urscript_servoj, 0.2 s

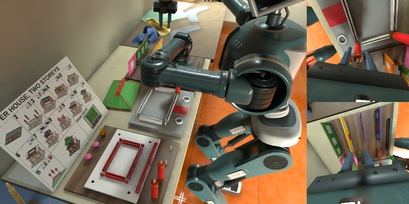R joints 108 59 -93 93 -80 101 -55, 472 -334 232, 0 0 -100, -100 0 0, 30. L joints 89 2 -96 102 -92 84 -21, 330 -75 82, 0 0 -100, 86 -51 0, 37. Torso joints 301. Base. Camera 170 835 749, 23 -72 -65, -95 -30 0
servoj([1.8772, 1.0278, -1.6282, 1.6190, -1.3982, 1.7697, -0.9635]) # right
rq_move(185) # right
servoj([1.5594, 0.0421, -1.6739, 1.7775, -1.6017, 1.4733, -0.3647]) # left
rq_move(170) # left
set_torso([0.301])
set_base([0.000, 0.000, 0.0000])

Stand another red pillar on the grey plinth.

servoj([1.5832, 0.0442, -1.6477, 1.7823, -1.5733, 1.4952, -0.3645]) # left
